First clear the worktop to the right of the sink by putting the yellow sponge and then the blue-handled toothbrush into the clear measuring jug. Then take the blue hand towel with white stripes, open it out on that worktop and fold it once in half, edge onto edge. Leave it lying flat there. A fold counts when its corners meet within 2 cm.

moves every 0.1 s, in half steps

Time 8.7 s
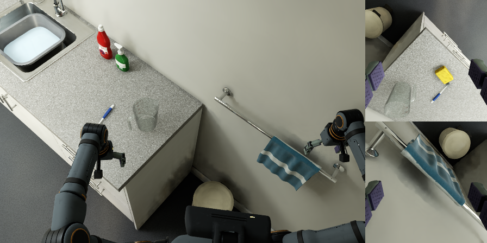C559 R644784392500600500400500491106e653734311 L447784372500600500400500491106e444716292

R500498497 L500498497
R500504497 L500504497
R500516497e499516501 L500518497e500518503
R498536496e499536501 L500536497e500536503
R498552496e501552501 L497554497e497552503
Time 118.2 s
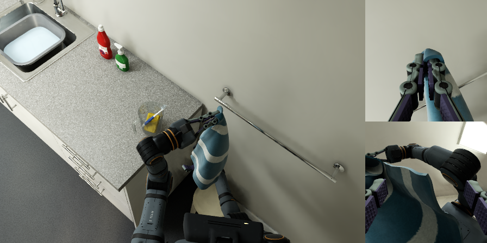C559 R529831402449419471433559454098e576857341 L538726391585500553551529419003e495806366

hold
hold
hold
hold
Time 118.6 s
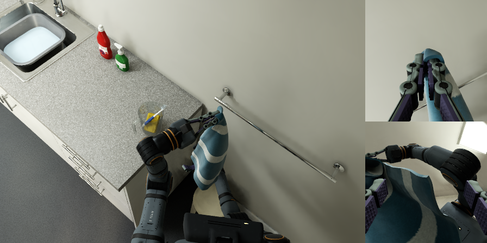C559 R529831402449419471433559454098e576857341 L538726391585500553551529419003e495806366

hold
hold
hold
hold
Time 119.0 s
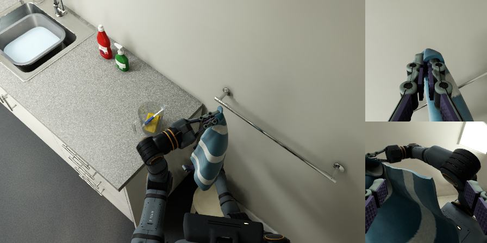C559 R529831402449419471433559454098e576857341 L538726391585500553551529419003e495806366

hold
hold
hold
hold
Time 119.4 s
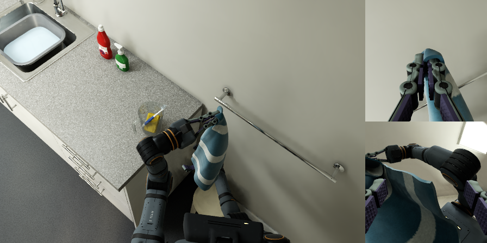C559 R529831402449419471433559454098e576857341 L538726391585500553551529419003e495806366

hold
hold
hold
hold
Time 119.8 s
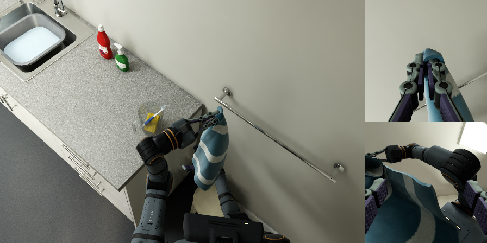C559 R529831402449419471433559454098e576857341 L538726391585500553551529419003e495806366

hold
hold
hold
hold
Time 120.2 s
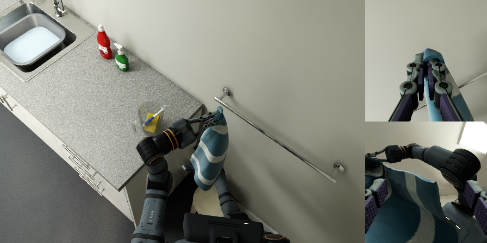C559 R529831402449419471433559454098e576857341 L538726391585500553551529419003e495806366

hold
hold
hold
hold
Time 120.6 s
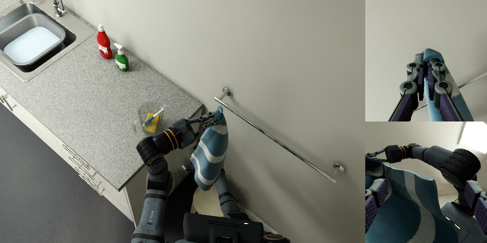C559 R529831402449419471433559454098e576857341 L538726391585500553551529419003e495806366

hold
hold
hold
hold
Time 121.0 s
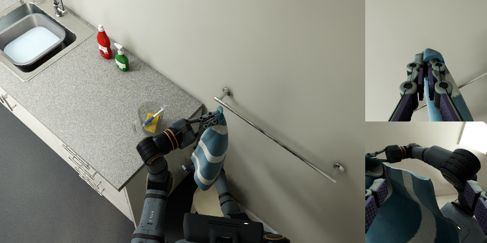C559 R529831402449419471433559454098e576857341 L538726391585500553551529419003e495806366

hold
hold
hold
hold
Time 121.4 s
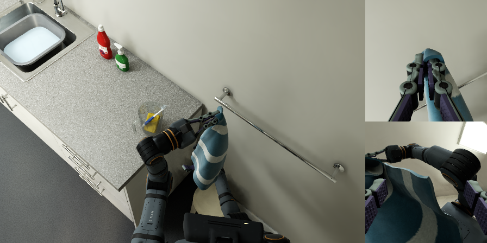C559 R529831402449419471433559454098e576857341 L538726391585500553551529419003e495806366

hold
hold
hold
hold
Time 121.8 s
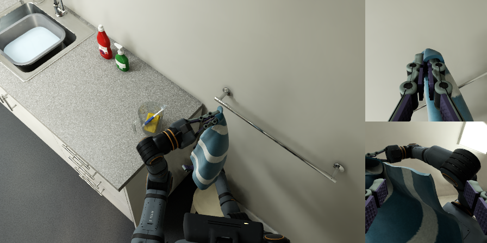C559 R529831402449419471433559454098e576857341 L538726391585500553551529419003e495806366

hold
hold
hold
hold
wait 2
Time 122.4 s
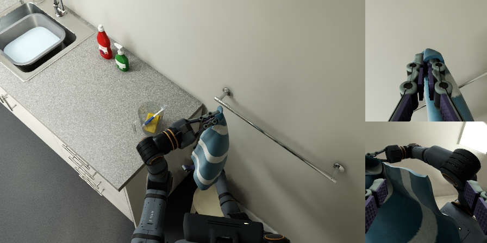C559 R529831402449419471433559454098e576857341 L538726391585500553551529419003e495806366

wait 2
R501498496501500501460
R501498496501500501460
R501498499500500500460
R501498499500500500460
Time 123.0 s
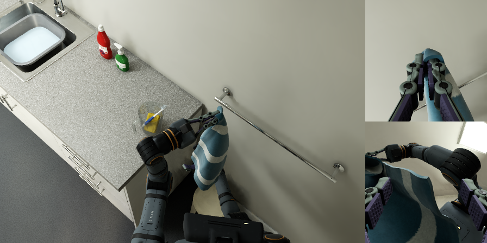C559 R529831402449419471433559454083e576857342 L538726391585500553551529419003e495806366

R501498499500500500460
R500496497500500500460
R500496497500500500460
R500498497500500500460
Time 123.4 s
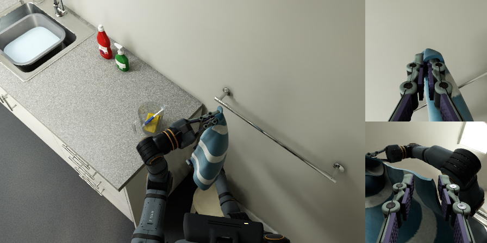C559 R529831402449419471433559454025e576857342 L538726391585500553551529419003e495806366

R501498496500500500467
hold
hold
R500498497
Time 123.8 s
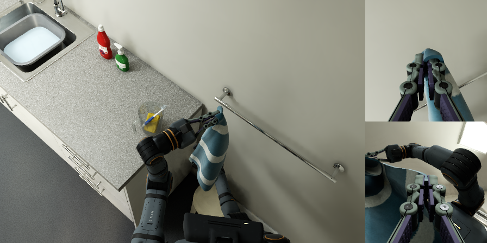C559 R529831402449419471433559454003e576857341 L538726391585500553551529419003e495806366

hold
hold
hold
hold
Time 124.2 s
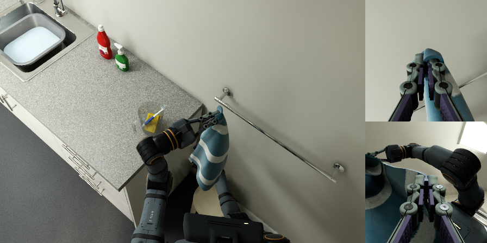C559 R529831402449419471433559454002e576857342 L538726391585500553551529419003e495806366

hold
hold
hold
hold
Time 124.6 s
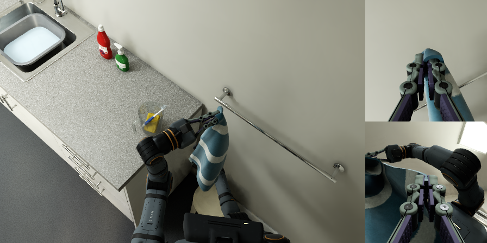C559 R529831402449419471433559454002e576857342 L538726391585500553551529419003e495806366

hold
hold
hold
hold
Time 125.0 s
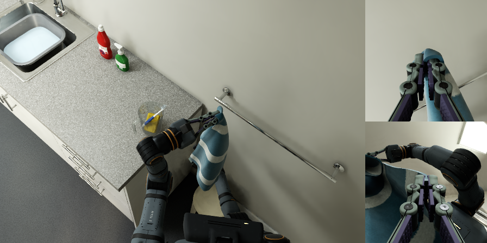C559 R529831402449419471433559454002e576857342 L538726391585500553551529419003e495806366

hold
hold
hold
hold
hold
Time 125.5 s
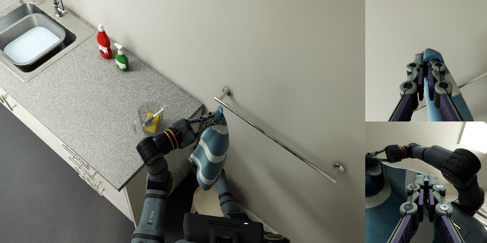C559 R529831402449419471433559454002e576857342 L538726391585500553551529419003e495806366

hold
hold
hold
hold
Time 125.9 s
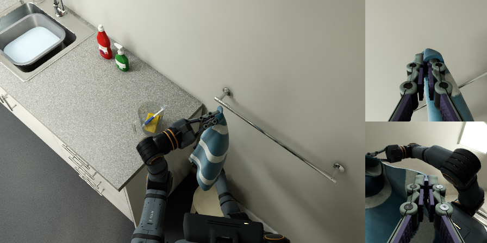C559 R529831402449419471433559454002e576857342 L538726391585500553551529419003e495806366

hold
hold
R501496490492478485500 L499500501501498501500
R499496483481456470500 L496500507503498503500
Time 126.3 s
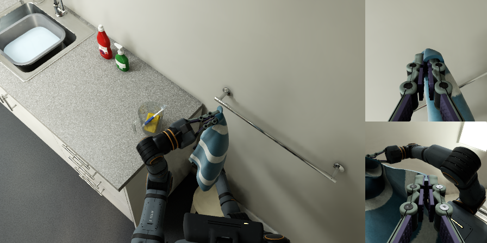C559 R529831402447421470439560449002e576857341 L538726391585500553551530419003e495806366

R500494470467434452500 L492502515504498504500
R498492460457426440500 L490504518504496504500
R499490453445428433500 L486506522506496505500
R498488451436436430500 L482508527507494507500
